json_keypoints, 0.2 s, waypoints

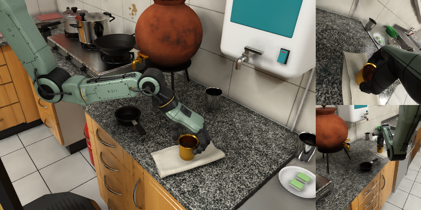R 460 -467 66, 0 0 -100, 57 -82 0, 54, tips 19 18 149, 27 90 150, 5 92 150, -16 85 145. Camera -60 -937 679, 53 65 -55, 77 -63 0
{"arm": {"points": [460.2, -467.1, 186.1, 439.1, -436.7, 66.2, 481.3, -497.1, 66.1], "thumb": [19.3, 18.3, 148.6], "index": [27.2, 90.2, 149.8], "middle": [5.1, 92.1, 150.0], "ring": [-16.1, 84.6, 145.2]}}

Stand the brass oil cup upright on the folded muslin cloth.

{"arm": {"points": [460.2, -467.0, 186.3, 442.8, -442.0, 66.3, 477.6, -491.8, 66.2], "thumb": [19.3, 18.2, 148.6], "ring": [-16.1, 85.0, 145.2]}}
